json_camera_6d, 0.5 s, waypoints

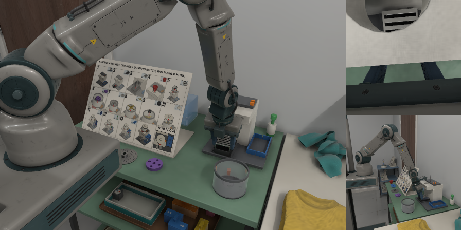R 173 97 934, 14 71 69, 89 21 -40, 51. Base. Camera 582, 0 -88 -47
{"arm": {"position": [0.173, 0.097, 0.934], "rotation": [0.429, -0.670, 0.606, 0.892, 0.211, -0.399], "gripper": 0.051}, "base": [0.000, 0.000, 0.000]}

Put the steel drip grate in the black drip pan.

{"arm": {"position": [0.173, 0.102, 0.937], "rotation": [0.429, -0.670, 0.605, 0.892, 0.210, -0.400], "gripper": 0.046}, "base": [0.000, 0.000, 0.000]}
